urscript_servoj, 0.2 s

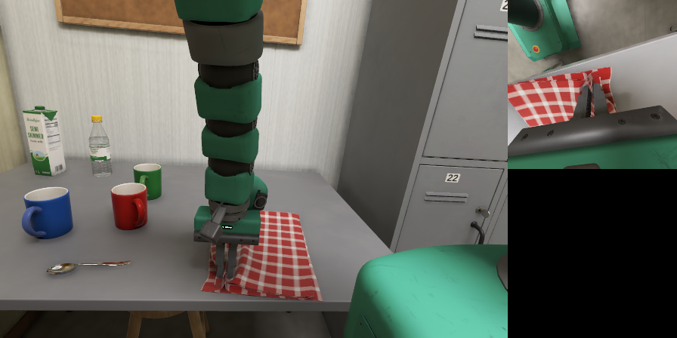R joints -37 15 -22 31 89 9 -14, 333 302 26, 1 0 -100, 5 100 0, 7. Torso joints 340. Camera -80 302 362, 95 -9 -31, -7 -99 8
servoj([-0.6494, 0.2669, -0.3807, 0.5418, 1.5573, 0.1636, -0.2477])
rq_move(238)
set_torso([0.340])

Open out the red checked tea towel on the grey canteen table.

servoj([-0.6477, 0.2525, -0.3981, 0.5431, 1.5225, 0.1787, -0.1979])
rq_move(241)
